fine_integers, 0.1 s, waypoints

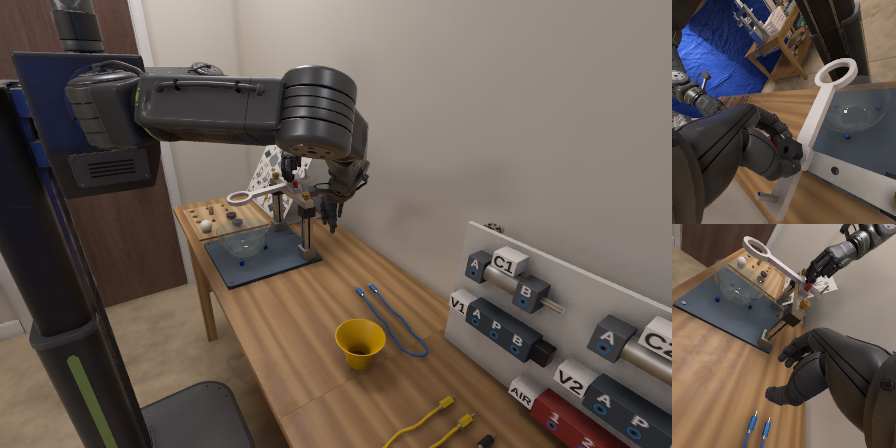R 474 -166 214, 0 0 -100, 27 96 0, 38, tips 12 14 105, 18 65 106, 4 64 106, -11 66 103, -23 67 92. L 516 148 253, 0 1 -100, 62 79 1, 29, tips 12 -18 105, 20 -59 105, 5 -60 105, -9 -35 47, -18 -35 42. Base. Camera 59 -813 590, 50 75 -44, 83 -55 2
47442,-16634,21401,4354,31108,3,3793,1235,1391,10476,1795,6457,10588,386,6432,10574,-1064,6564,10259,-2292,6663,9176,51642,14753,25335,10284,29665,102,2878,1212,-1808,10454,2045,-5869,10529,485,-6022,10502,-877,-3548,4725,-1827,-3502,4249,0,0,0

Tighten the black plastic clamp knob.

47464,-16592,21401,4227,31093,5,3844,1238,1316,10475,1791,6462,10586,389,6438,10571,-1061,6470,10255,-2365,6624,9157,51618,14714,25268,-878,31359,28,3302,1312,-1708,10454,2075,-6167,10518,486,-6393,10493,-896,-3571,4725,-1771,-3425,4298,-52,7,7
